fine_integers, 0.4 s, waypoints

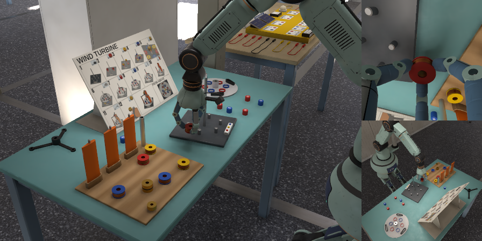R 502 43 78, 6 -5 -100, 24 97 -4, 31, tips 0 -23 146, 22 13 146, -19 12 146. Base. Camera -2 970 713, 44 -75 -50, -86 -50 0
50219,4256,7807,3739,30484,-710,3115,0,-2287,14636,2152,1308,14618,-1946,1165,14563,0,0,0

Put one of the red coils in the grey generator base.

49932,-422,6551,5375,30197,-850,1671,0,-989,14123,598,243,13872,-593,346,13928,1,0,0
